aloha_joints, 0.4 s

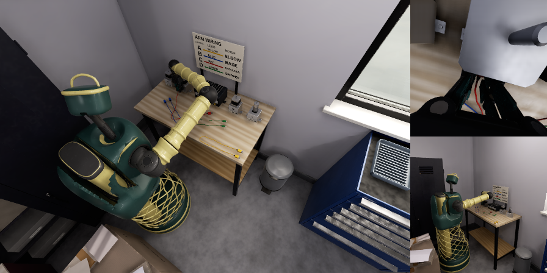R joints 102 8 78 82 105 82 -110, 762 175 62, -2 0 -100, 2 -100 0, 17. Torso joints 552. Base. Camera -109 -789 1201, 42 37 -83, 56 -82 -8
[1.789, 0.148, 1.355, 1.431, 1.827, 1.434, -1.917, 0.15, 0.552, 0.000, 0.000, 0.000]

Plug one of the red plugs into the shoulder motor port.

[1.794, 0.150, 1.353, 1.442, 1.812, 1.424, -1.908, 0.28, 0.552, 0.000, 0.000, 0.000]
